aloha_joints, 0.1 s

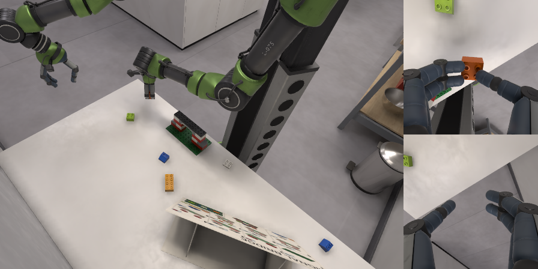R joints 0 51 24 -1 -116 -1, 646 -228 963, -1 0 -100, 100 1 -1, 46, tips 0 -33 146, 12 31 146, -12 31 146. L joints -52 9 77 35 -63 116, 331 -188 862, 1 0 -100, -27 -96 0, 15, tips 0 15 129, 12 -16 131, -12 -16 130. Torso joints 776. Base. Camera 464 594 1629, -28 -53 -80, -94 34 11
[-0.908, 0.150, 1.336, 0.611, -1.099, 2.029, 0.12, 0.000, 0.015, 0.129, 0.012, -0.016, 0.131, -0.012, -0.016, 0.130, 0.007, 0.890, 0.422, -0.014, -2.019, -0.016, 0.37, 0.000, -0.033, 0.146, 0.012, 0.031, 0.146, -0.012, 0.031, 0.146, 0.776, 0.000, 0.000, 0.000]

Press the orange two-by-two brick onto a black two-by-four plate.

[-0.871, 0.035, 1.547, 0.668, -1.389, 1.807, 0.00, 0.000, 0.007, 0.125, 0.012, -0.009, 0.128, -0.012, -0.010, 0.128, 0.007, 0.888, 0.425, -0.015, -2.020, -0.016, 0.37, 0.000, -0.033, 0.145, 0.012, 0.030, 0.146, -0.012, 0.030, 0.146, 0.776, 0.000, 0.000, 0.000]
